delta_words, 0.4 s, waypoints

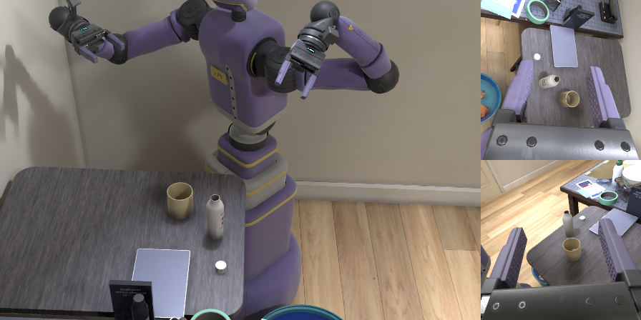R -288 843 1314, 72 6 -69, -69 2 -72, 68. L 136 784 1109, -39 51 -76, -90 -39 20, 50. Camera 1211, 2 67 74, 100 -3 0

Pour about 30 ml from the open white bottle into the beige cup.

R right 18 down 22 near 26 tipaway 7 cw 8 tipright 11 L left 17 down 42 near 15 tipaway 5 cw 2 tipright 4
